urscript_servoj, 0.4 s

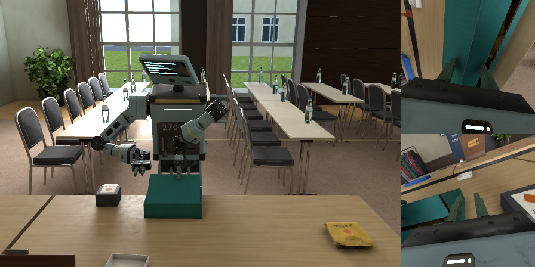R joints 15 53 -68 135 -64 -75 98, 340 -216 154, 99 -2 -13, -3 -100 -7, 28. L joints 117 -2 -131 121 47 -71 48, 388 12 147, 61 -1 -79, -79 1 -61, 54. Torso joints 498. Base. Camera 2158 99 941, -96 2 -29, 2 100 1
servoj([0.2610, 0.9261, -1.1891, 2.3498, -1.1126, -1.3046, 1.7050]) # right
rq_move(190) # right
servoj([2.0487, -0.0322, -2.2939, 2.1073, 0.8284, -1.2384, 0.8392]) # left
rq_move(129) # left
set_torso([0.498])
set_base([0.000, 0.000, 0.0000])

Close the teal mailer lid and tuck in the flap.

servoj([0.2613, 0.9253, -1.1891, 2.3481, -1.1108, -1.3036, 1.7052]) # right
servoj([2.0221, -0.0560, -2.3175, 2.1027, 0.7756, -1.2807, 0.8819]) # left
rq_move(138) # left
